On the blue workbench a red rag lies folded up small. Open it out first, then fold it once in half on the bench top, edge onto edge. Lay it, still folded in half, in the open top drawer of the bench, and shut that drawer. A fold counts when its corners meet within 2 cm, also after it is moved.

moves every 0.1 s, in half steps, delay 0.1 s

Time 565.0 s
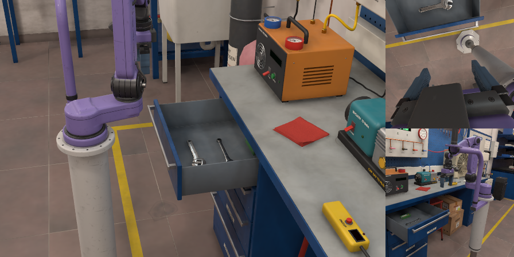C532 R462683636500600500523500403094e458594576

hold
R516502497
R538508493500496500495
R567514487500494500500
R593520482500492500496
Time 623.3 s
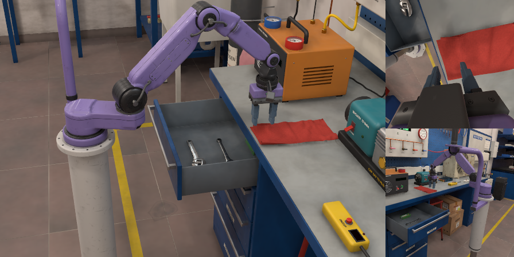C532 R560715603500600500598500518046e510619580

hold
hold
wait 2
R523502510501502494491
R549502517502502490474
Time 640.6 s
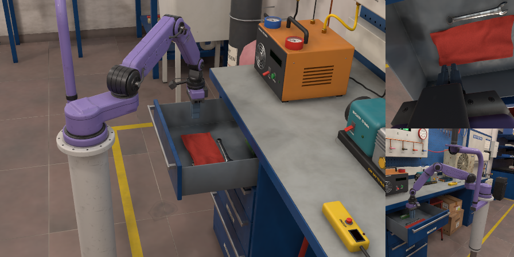C532 R507755682501600501523501403008e486647642

R488438466498500501492
R491452476
R495468484
R497484490
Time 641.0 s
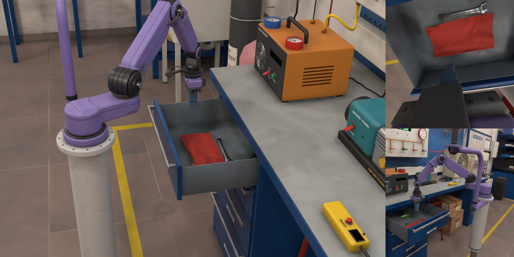C532 R504741675500600501523501403000e484632636

hold
hold
hold
R480502503
R457506504
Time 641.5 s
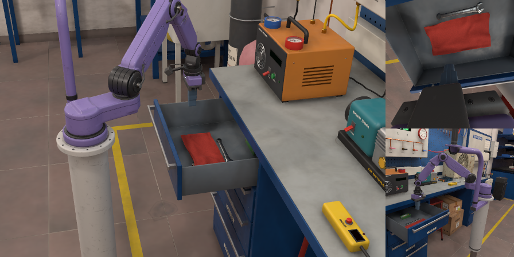C532 R504739673500600500523500403000e484630634

R433508505
R417510505
R410512503
R409512499
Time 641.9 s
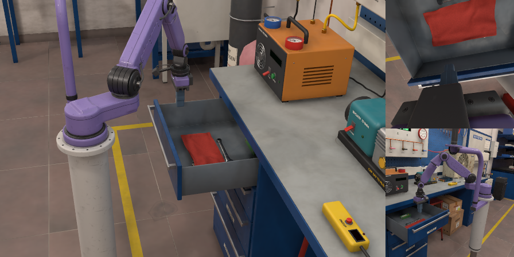C532 R487741675500600500523500403000e473628639

R410514493
R413518488
R419526485
R429536485
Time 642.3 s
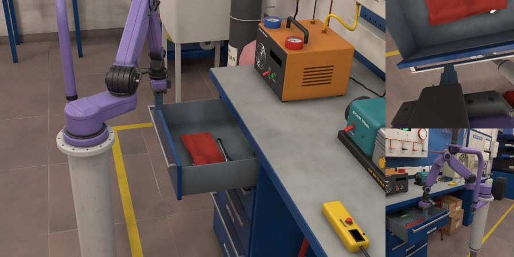C532 R468745673500600500523500403000e461628643

R450552489
R471568493
R486566496
R493554498
